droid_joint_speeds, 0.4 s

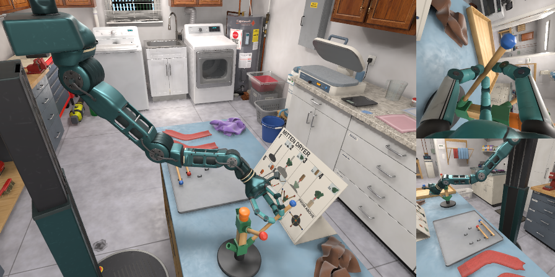R joints 37 35 55 -18 -45 91, 514 -496 178, -3 -95 -31, -73 -19 66, 20, tips 0 -12 153, 18 11 152, -18 11 154. Torso joints 806. Base. Camera 7 -872 834, 45 73 -52, 85 -52 1

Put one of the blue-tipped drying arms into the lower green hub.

[0.00, -0.03, 0.01, 0.00, 0.02, 0.00, 0.97, 0.000, 0.000, 0.000, 0.000, 0.000, 0.000, 0.000, 0.000, 0.000, 0.000, 0.000, 0.000, 0.000]
